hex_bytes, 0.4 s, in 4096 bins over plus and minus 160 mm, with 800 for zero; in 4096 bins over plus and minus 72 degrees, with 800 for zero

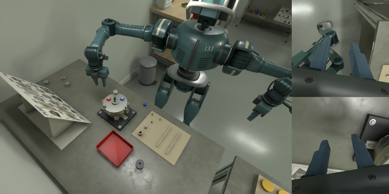R -226 649 617, 0 100 0, 98 0 -20, 37. L 558 596 393, 0 100 1, -77 1 -64, 32. Base. Camera 777, 5 77 63, 100 -6 0

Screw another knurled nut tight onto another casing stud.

8567428AF801803705A9A800800800800800800B49800800800
